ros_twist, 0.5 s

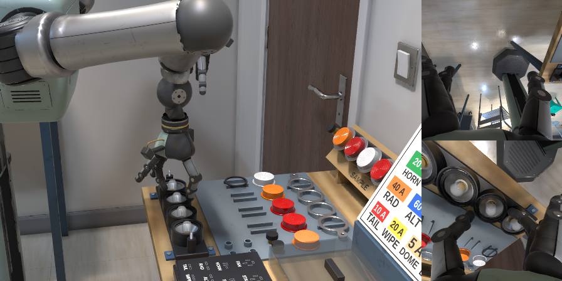R 354 -109 62, 0 0 -100, -72 69 0, 59, tips 0 -40 145, 23 97 134, 0 36 146, -23 93 137. L 447 318 194, 0 0 -100, 0 -100 0, 126, tips 0 76 145, 23 -100 131, 0 -74 147, -23 -100 131. Base. Camera 305 -1280 646, 10 92 -37, 99 -11 1

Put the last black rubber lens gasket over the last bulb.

right_twist: {linear: {x: 0.000, y: 0.000, z: 0.000}, angular: {x: 0.00, y: 0.00, z: 0.00}}
right_gripper: {position: 0.071}
right_thumb: {thumb_x: 0.000, thumb_y: -0.005, thumb_z: 0.000}
right_index: {index_x: 0.000, index_y: 0.008, index_z: -0.009}
right_middle: {middle_x: 0.000, middle_y: 0.008, middle_z: 0.000}
right_ring: {ring_x: 0.000, ring_y: 0.018, ring_z: -0.014}
left_twist: {linear: {x: 0.000, y: 0.000, z: 0.000}, angular: {x: 0.00, y: 0.00, z: 0.00}}
left_gripper: {position: 0.126}
left_thumb: {thumb_x: 0.000, thumb_y: 0.000, thumb_z: 0.000}
left_index: {index_x: 0.000, index_y: 0.000, index_z: 0.000}
left_middle: {middle_x: 0.000, middle_y: 0.000, middle_z: 0.000}
left_ring: {ring_x: 0.000, ring_y: 0.000, ring_z: 0.000}
cmd_vel: {linear: {x: 0.000, y: 0.000}, angular: {z: 0.000}}
